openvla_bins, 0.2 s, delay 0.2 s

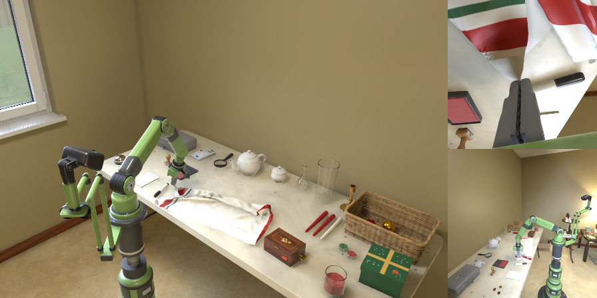R -281 199 2054, -26 79 56, -48 39 -78, 1. Camera 1153, 0 -89 -45

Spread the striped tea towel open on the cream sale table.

142 99 108 124 126 114 0
